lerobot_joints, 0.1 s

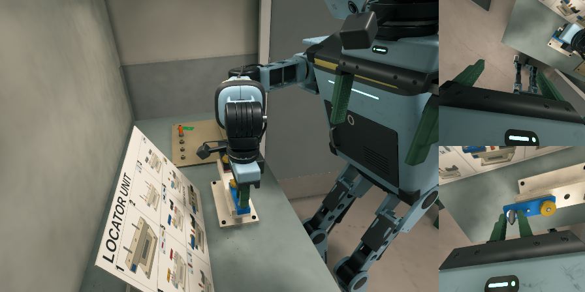R joints 113 -6 -84 63 -94 95 81, 524 83 984, 1 -1 -100, -21 -98 1, 24. L joints 149 51 -89 97 118 -115 52, 432 292 1239, 0 0 -100, 0 -100 0, 110. Torso joints 433. Base. Camera 721 501 1407, -28 -81 -51, -93 36 -5
{"right_j1.pos": 113.3, "right_j2.pos": -5.8, "right_j3.pos": -84.4, "right_j4.pos": 63.2, "right_j5.pos": -93.7, "right_j6.pos": 95.4, "right_j7.pos": 80.7, "right_grip.pos": 22, "left_j1.pos": 149.4, "left_j2.pos": 50.8, "left_j3.pos": -88.5, "left_j4.pos": 96.6, "left_j5.pos": 117.9, "left_j6.pos": -115.3, "left_j7.pos": 52.5, "left_grip.pos": 100, "t1.pos": 432.6, "forward.pos": 0.0, "left.pos": 0.0, "turn_left.pos": 0.0}

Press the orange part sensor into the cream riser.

{"right_j1.pos": 114.2, "right_j2.pos": -5.9, "right_j3.pos": -83.8, "right_j4.pos": 62.9, "right_j5.pos": -93.2, "right_j6.pos": 96.2, "right_j7.pos": 80.6, "right_grip.pos": 22, "left_j1.pos": 149.4, "left_j2.pos": 50.8, "left_j3.pos": -88.5, "left_j4.pos": 96.6, "left_j5.pos": 117.9, "left_j6.pos": -115.3, "left_j7.pos": 52.5, "left_grip.pos": 100, "t1.pos": 432.6, "forward.pos": -0.3, "left.pos": -0.2, "turn_left.pos": 0.0}
